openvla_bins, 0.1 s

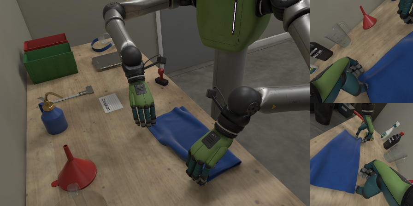R -20 56 837, 9 81 58, 27 54 -80, 29, tips 15 24 124, 21 69 126, 4 69 125, -12 70 121, -27 72 109. L 135 181 659, 14 79 60, 89 -36 27, 36, tips 15 -21 125, 21 -73 126, 4 -72 125, -12 -73 122, -28 -75 109. Camera 1476, -9 -81 -58

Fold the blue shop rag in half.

128 128 128 128 128 128 79 128 128 128 128 128 128 128 128 128 128 128 128 128 128 128 129 130 130 128 128 128 97 128 128 128 128 128 128 128 128 128 128 128 128 128 128 128
